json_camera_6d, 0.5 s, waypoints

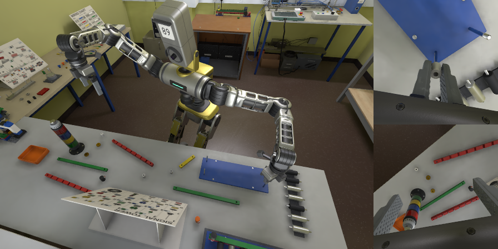R -446 -174 824, 4 67 74, 79 43 -43, 110. L 382 262 818, 4 67 74, 89 -36 28, 15. Base. Camera 1665, -4 -67 -74
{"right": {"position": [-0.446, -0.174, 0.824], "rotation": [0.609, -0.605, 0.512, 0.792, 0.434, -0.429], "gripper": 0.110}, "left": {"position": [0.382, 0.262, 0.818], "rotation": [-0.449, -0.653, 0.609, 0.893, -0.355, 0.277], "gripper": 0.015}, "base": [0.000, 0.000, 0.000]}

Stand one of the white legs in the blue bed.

{"right": {"position": [-0.446, -0.174, 0.824], "rotation": [0.609, -0.605, 0.513, 0.792, 0.435, -0.429], "gripper": 0.110}, "left": {"position": [0.384, 0.303, 0.864], "rotation": [-0.449, -0.653, 0.610, 0.893, -0.355, 0.278], "gripper": 0.000}, "base": [0.000, 0.000, 0.000]}
